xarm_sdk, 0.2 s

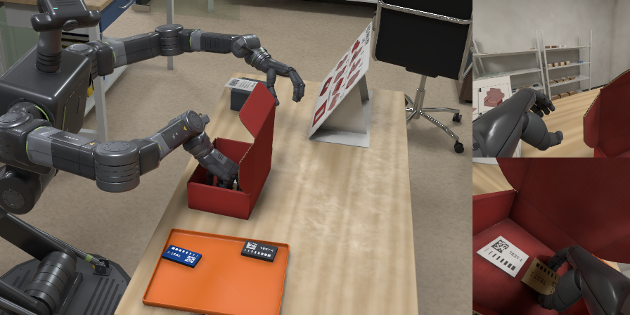R 567 -75 19, 2 0 -100, 99 -13 2, 51, tips 15 8 125, 24 75 126, 7 75 126, -10 42 56, -22 42 51. L 699 190 187, 26 -62 -74, -91 9 -39, 42, tips 15 -18 125, 21 -75 126, 4 -75 125, -13 -76 121, -27 -78 109. Base. Camera 757 -1479 1017, -10 84 -53, 99 14 4
right.set_servo_cartesian([566.7, -74.8, 18.7, 179.1, 0.0, 82.3])
right.set_gripper_position(454)
right.move_thumb(14.5, 8.4, 124.5)
right.move_index(23.7, 74.8, 125.8)
right.move_middle(6.6, 74.6, 125.5)
right.move_ring(-9.7, 42.2, 56.0)
right.move_little(-22.0, 42.0, 50.9)
left.set_servo_cartesian([699.4, 190.1, 187.4, -151.9, -33.0, -111.9])
left.set_gripper_position(372)
left.move_thumb(15.4, -18.0, 124.9)
left.move_index(21.0, -74.9, 125.6)
left.move_middle(4.0, -75.1, 125.5)
left.move_ring(-12.6, -75.9, 121.3)
left.move_little(-27.4, -77.9, 109.1)
base.move(0.0, 0.0, 0.0)

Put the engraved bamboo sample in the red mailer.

right.set_servo_cartesian([566.7, -74.8, 18.9, 179.1, 0.0, 82.2])
right.set_gripper_position(467)
right.move_thumb(14.6, 8.1, 124.5)
right.move_index(23.6, 75.4, 125.6)
right.move_middle(6.5, 75.2, 125.3)
right.move_ring(-9.8, 42.4, 55.9)
right.move_little(-21.7, 42.1, 50.8)
left.set_servo_cartesian([699.2, 190.0, 187.4, -152.0, -33.0, -111.9])
left.set_gripper_position(370)
left.move_thumb(15.2, -17.8, 125.0)
left.move_index(20.7, -74.6, 124.9)
left.move_ring(-12.6, -75.2, 121.2)
left.move_little(-26.8, -77.2, 109.0)
